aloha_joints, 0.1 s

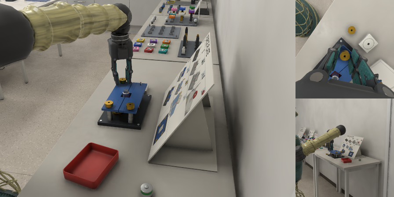R joints 114 9 74 87 114 80 -34, 730 171 910, 1 0 -100, 96 27 1, 33. Torso joints 462. Base. Camera 822 -769 1358, 1 87 -50, 100 0 1
[1.982, 0.164, 1.292, 1.515, 1.986, 1.397, -0.588, 0.30, 0.462, 0.000, 0.000, 0.000]

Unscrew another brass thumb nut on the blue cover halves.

[2.019, 0.154, 1.241, 1.515, 2.036, 1.357, -0.155, 0.30, 0.462, 0.000, 0.000, 0.000]
